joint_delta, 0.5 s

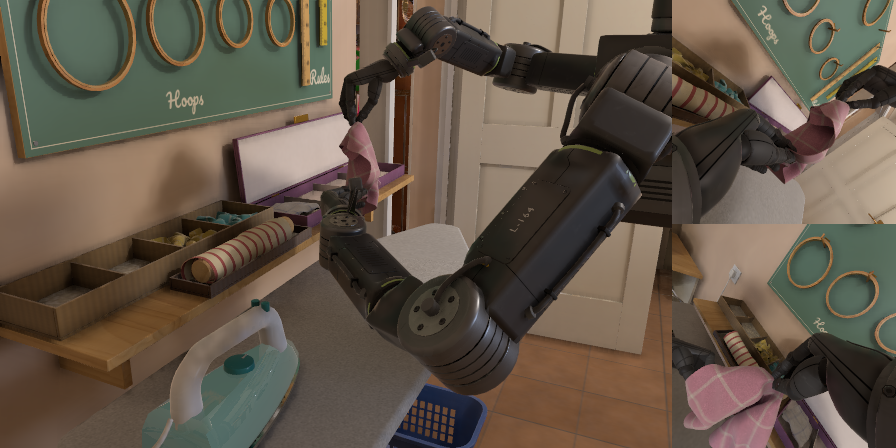R joints 91 37 -75 112 61 -67 49, 537 -18 1228, 18 15 -97, 84 50 23, 0, tips 12 33 104, 19 42 105, 3 41 105, -11 38 102, -24 40 92. L joints 25 42 -43 105 136 -20 5, 495 37 1111, -15 -99 7, -99 15 0, 0, tips 12 -37 105, 19 -43 106, 4 -41 106, -11 -38 103, -23 -40 92. Torso joints 834. Base. Camera 37 911 1366, 48 -82 -30, -87 -50 0

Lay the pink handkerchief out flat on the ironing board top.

R470529505502518520506501t502515494i498491496m501496498r500500500l500500500 L816679228581333554761500t503474489i496515493m500507496r500499500l500500500
